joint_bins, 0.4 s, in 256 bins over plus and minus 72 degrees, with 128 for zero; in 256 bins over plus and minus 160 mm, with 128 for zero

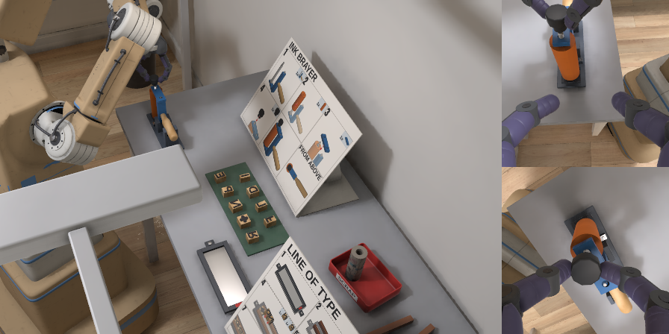R joints 138 0 -117 85 -67 46 -136, 403 -88 165, 0 0 -100, 63 -77 0, 21, tips 0 -19 145, 0 19 146. L joints 130 14 -144 85 15 54 -173, 415 27 166, -25 -66 -71, -94 35 0, 46, tips 0 32 146, 0 -31 147. Torso joints 378. Base. Camera -356 -1226 1266, 49 47 -74, 72 -69 4

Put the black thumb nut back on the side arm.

126 129 128 129 129 126 129 12 128 128 128 128 128 128 128 128 128 128 128 128 128 93 128 128 128 128 128 128 128 128 128 128
